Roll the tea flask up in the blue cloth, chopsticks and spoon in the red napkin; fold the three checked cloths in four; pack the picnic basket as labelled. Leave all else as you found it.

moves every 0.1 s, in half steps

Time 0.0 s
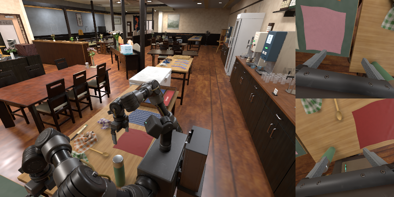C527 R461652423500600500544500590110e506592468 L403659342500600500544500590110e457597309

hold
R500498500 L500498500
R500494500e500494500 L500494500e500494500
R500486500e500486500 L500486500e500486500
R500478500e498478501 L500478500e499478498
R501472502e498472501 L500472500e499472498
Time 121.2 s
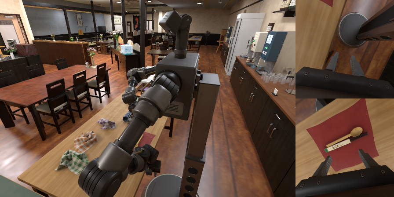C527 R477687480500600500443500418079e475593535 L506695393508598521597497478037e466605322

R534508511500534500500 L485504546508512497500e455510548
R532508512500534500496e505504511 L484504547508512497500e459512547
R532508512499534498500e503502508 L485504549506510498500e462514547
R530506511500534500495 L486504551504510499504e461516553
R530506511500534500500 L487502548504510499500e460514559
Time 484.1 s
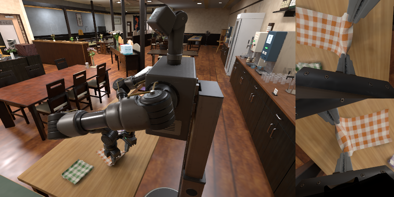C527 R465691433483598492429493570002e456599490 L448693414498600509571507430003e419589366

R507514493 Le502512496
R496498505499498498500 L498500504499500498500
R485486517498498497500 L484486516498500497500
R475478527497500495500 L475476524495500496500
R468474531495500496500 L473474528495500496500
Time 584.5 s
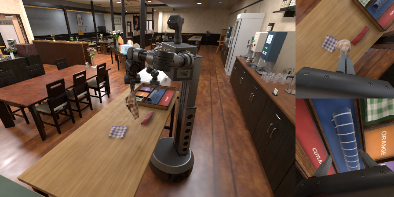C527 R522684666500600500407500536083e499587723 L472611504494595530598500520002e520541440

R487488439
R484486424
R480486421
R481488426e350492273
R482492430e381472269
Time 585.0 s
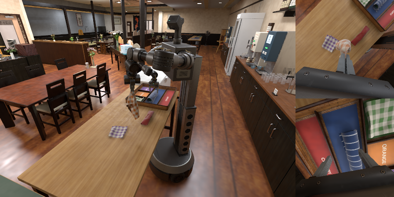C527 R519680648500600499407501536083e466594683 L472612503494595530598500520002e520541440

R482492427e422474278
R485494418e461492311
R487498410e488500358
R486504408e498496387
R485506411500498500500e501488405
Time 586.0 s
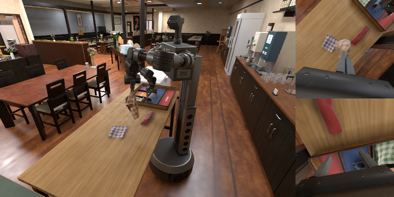C527 R511680603500600500406500535083e457587622 L472611503494595530598500520002e520541440

R487504410e515500454
R488506414
R488512421
R486520430500500500503
R486526437
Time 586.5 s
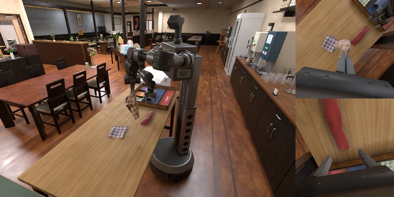C527 R508683581500600501406500534083e461588611 L472612503494595530598500520002e520541440

R487530441498498501500
R488530443498498501495
R488530443498498501494e519526478
R488532443e523532480
R487530449e523538487
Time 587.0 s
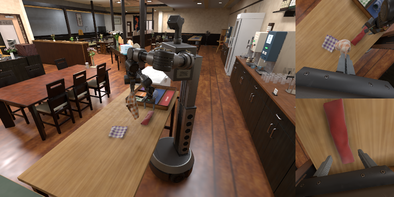C527 R505691566500600500406500533080e467594604 L472612503494595530598500520002e520542440

R489522459e520532491
R493514476
R497506488
hold
hold
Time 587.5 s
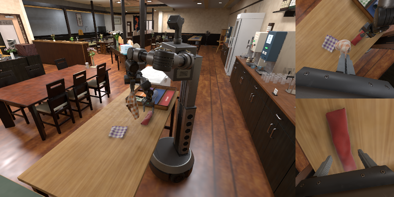C527 R503695560500600500406500533080e470598603 L472612503494595530598500520002e520541440

hold
hold
R499500503
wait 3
R502510499
R502524499
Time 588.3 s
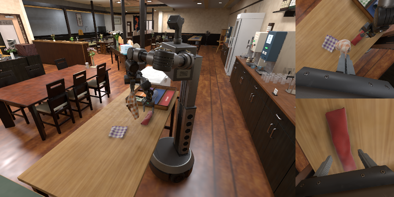C527 R503695560500600500406500533080e470598603 L472612503494595530598500520002e520541440

R502540496
R501548494e519540506
R501546497e521546513
R502540499e518538512
R502530499
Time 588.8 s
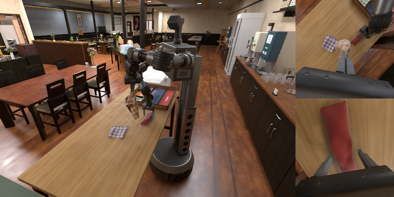C527 R503705559500600500406500533080e474608604 L472612503494595530598500520002e520541440

R502522499
R502516499
R500512500
hold
hold
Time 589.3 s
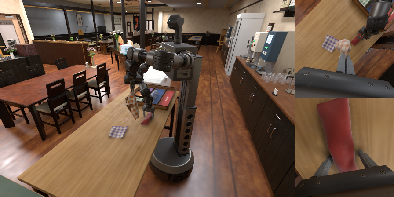C527 R504710559500600500406500533080e476610605 L472612503494595530598500520002e520541440

R499500503500500500495
hold
R501500502500500500495
R500500500500500500495
hold
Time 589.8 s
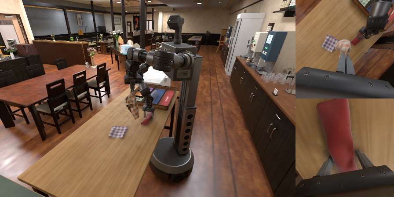C527 R504710559500600500406500533070e476610605 L472612503494595530598500520002e520541440

hold
R500500500500500500495
hold
R500500500500500500495
hold
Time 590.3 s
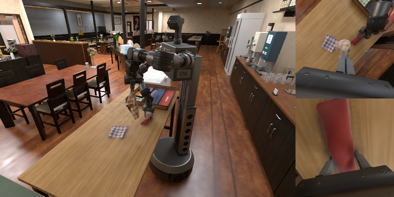C527 R504710559500600500406500533060e476610605 L472612503494595530598500520002e520541440

hold
hold
R501502502500500500495
hold
R500502500500500500495
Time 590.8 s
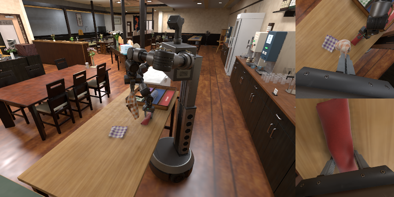C527 R504710559500600500406500533050e476610605 L472611503494595530598500520002e520541440

hold
hold
hold
R500500500500500500495
hold
R500500500500500500495
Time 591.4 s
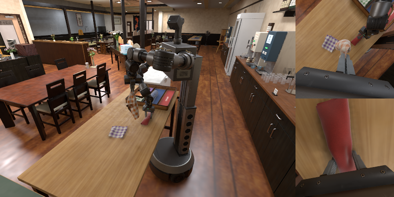C527 R504710559500600500406500533045e476610605 L472612503494595530598500520002e520541440

hold
hold
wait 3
R500500500500500500495
hold
hold
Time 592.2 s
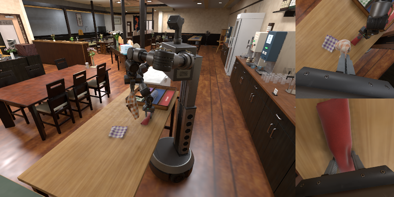C527 R504710559500600500406500533040e476610605 L472612503494595530598500520002e520541440

hold
R501500502500500500495
hold
hold
hold
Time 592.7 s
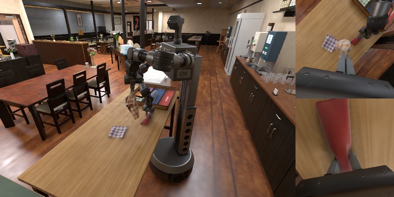C527 R504710559500600500406500533030e476610605 L472612503494595530598500520002e520541440

hold
hold
hold
hold
hold
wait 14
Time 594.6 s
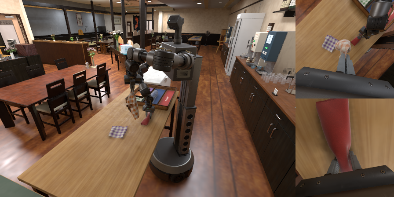C527 R504710559500600500406500533030e476610605 L472612503494595530598500520002e520541440

hold
hold
hold
hold
hold
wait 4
